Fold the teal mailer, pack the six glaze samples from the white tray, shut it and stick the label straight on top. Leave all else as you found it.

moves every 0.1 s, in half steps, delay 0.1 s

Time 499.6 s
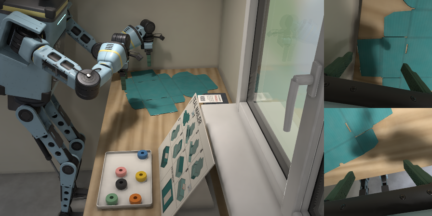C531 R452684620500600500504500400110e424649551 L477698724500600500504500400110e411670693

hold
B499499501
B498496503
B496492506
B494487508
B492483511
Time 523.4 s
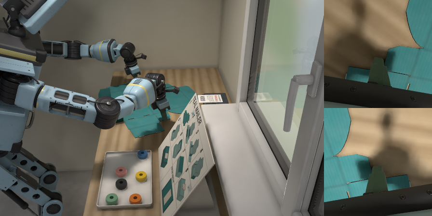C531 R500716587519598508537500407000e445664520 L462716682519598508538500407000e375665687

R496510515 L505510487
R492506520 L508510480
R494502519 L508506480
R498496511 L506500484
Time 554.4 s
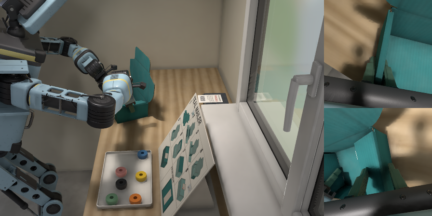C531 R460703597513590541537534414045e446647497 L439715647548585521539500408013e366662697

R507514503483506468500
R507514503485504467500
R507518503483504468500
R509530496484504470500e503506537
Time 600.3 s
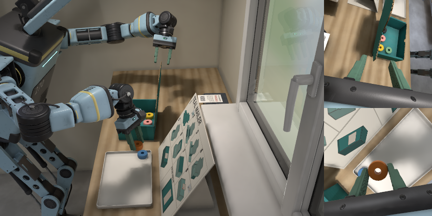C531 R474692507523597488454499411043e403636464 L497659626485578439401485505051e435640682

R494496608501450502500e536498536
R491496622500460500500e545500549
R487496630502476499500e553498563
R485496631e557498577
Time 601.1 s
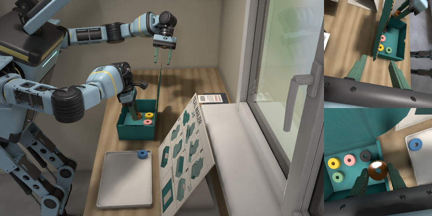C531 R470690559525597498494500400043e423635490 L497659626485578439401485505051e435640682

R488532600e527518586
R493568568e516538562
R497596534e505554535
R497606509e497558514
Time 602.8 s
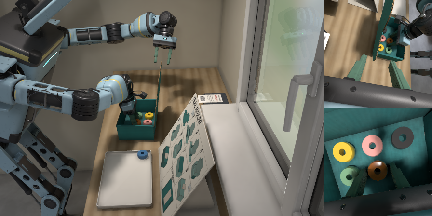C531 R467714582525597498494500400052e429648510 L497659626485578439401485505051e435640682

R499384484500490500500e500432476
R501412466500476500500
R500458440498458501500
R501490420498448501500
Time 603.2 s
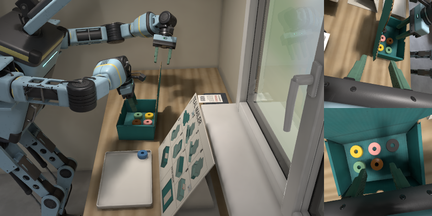C531 R467692578526597501503500400052e429636504 L497659626485578439401485505051e435640682

R502500414500444500500
R500502418501444502500
R498504419500442500500e454500422
R498506419500442500500
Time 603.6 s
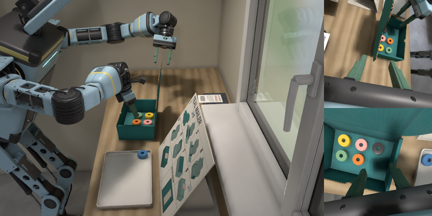C531 R467691561523597511542500409052e421637485 L497659626485578439401485505051e435640682

R502506418500444500500
R506508423500444500500
R512508429500442500500
R516514438498442501500
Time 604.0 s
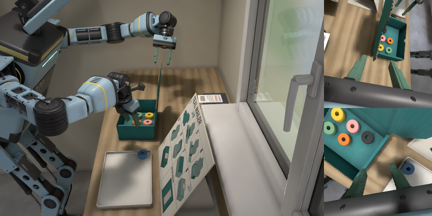C531 R467692543517597520576500435052e411638471 L497659626485578439401485505051e435640682

R522518444498444501500
R525518449500444500500
R527520450500442500500e502506503
R524540457499448498500e508512509
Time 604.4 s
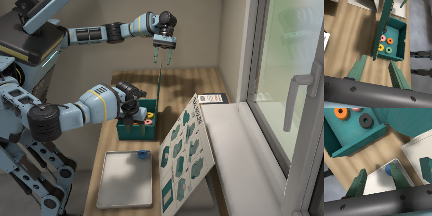C531 R472695531507597525596501472052e408640468 L497659626485578439401485505051e435640682

R520570465499460498500e509528513
R511572478500474500500
R505536489
hold
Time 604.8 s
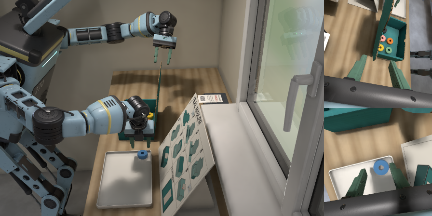C531 R476707523499597526600501503052e410645471 L497659626485578439401485505051e435640682

hold
hold
hold
R501514502
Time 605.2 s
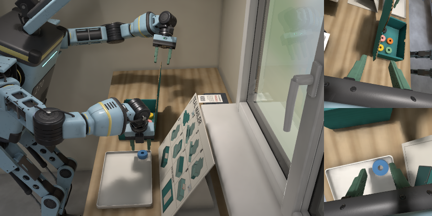C531 R476708523499597526600500503052e410645471 L497659626485578439401485505051e435640682

R502528503
R501530502
R502522499
R500518500
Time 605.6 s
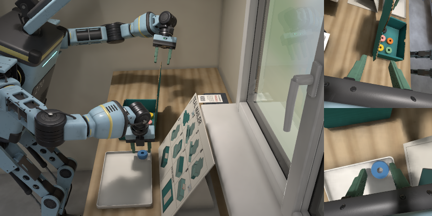C531 R476713523499597526600500503052e410648472 L497659626485578439401485505051e435640682

R499518503
R499514503
hold
hold
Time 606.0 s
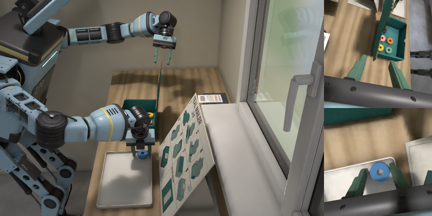C531 R476716523499597526600500503052e410649472 L497659626485578439401485505051e435640682

R500498500
hold
hold
R500500500500500500484
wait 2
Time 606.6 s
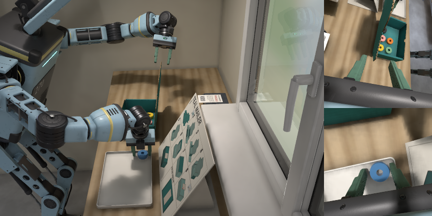C531 R476716523499597526600500503046e410649472 L497659626485578439401485505051e435640682

hold
hold
R500500500500500500491
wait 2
R500464500
R498430501500504500500
R492420513500518500500e494458485
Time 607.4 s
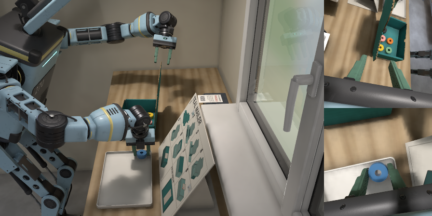C531 R476714523499597526600500503043e410648472 L497660626485578439401485505051e435640682

R481434525500534500500
R477450530500546500500
R477464533500552500500
R474472537501552502500
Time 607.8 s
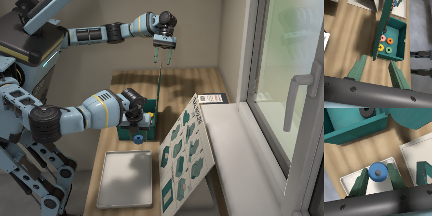C531 R473699528505597525598500481043e408641468 L497659626485578439401485505051e435640682

R475474539501552502500
R478478539500554500500
R483482543500554500500e512482511
R488486547501554502500
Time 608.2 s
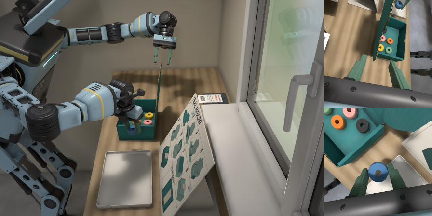C531 R468693536515597521583500444043e407639467 L497659626485578439401485505051e435640682

R493488551501554502500
R496492554500554500500
R498494557500552500500
R501496558500552500500
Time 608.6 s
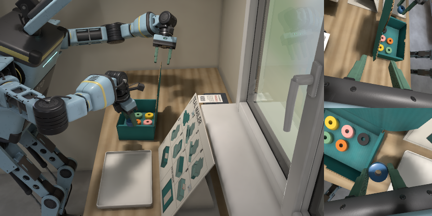C531 R466691547521597514554500416043e413636473 L497659626485578439401485505051e436640682

R503496558500554500500e540490562
R501500558500554500500e537490562
R500506556500552500500
R499540544500542500500
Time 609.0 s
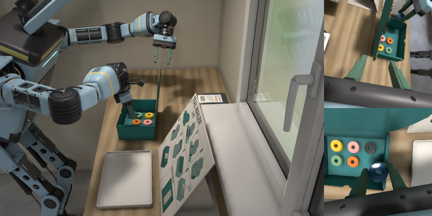C531 R466690559525597504517500402043e421634486 L497659626485578439401485505051e435640682

R501570530500530500500
R500594514500516500500
R499596503e500548510
R499582498e496538505
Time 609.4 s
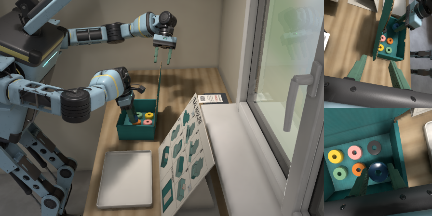C531 R466703566525597498494499400043e426642495 L497659626485578439401485505051e435640682

R500556500e497526502
R500528500
hold
hold
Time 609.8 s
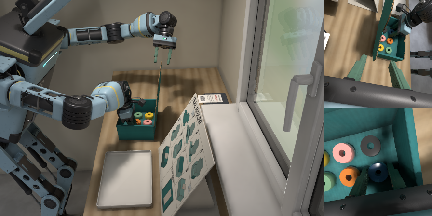C531 R466716566525597498494500400043e425648496 L497660626485578439401485505051e435640682

hold
R500502500500500500514
R500502500500500500510
hold
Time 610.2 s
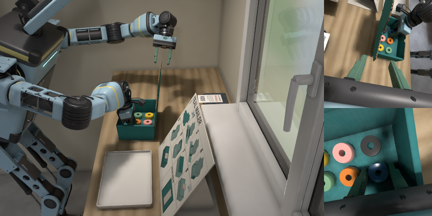C531 R466717566525597498494500400053e425648496 L497659626485578439401485505051e435640682

hold
R500490500
R501450502
R501406502
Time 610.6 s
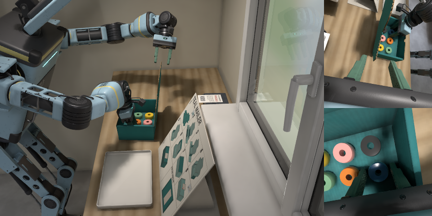C531 R466715566525597498494500400053e425648496 L497659626485578439401485505051e435640682

R502386496e501440487
R501388484504500502500e493440476
R501404451514500503500e473456439
R501422417522500504500e449476404
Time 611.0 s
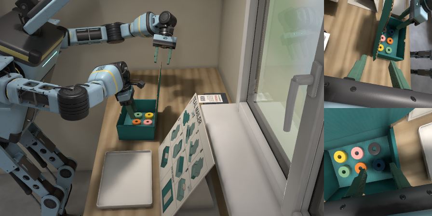C531 R467691564525597501494503400053e425637493 L497659626485578439401485505051e435640682

R502436397525500505500e434490393
R503438394525498505500e428492402
R504442396528492505500e423498412
R511442406527484501500
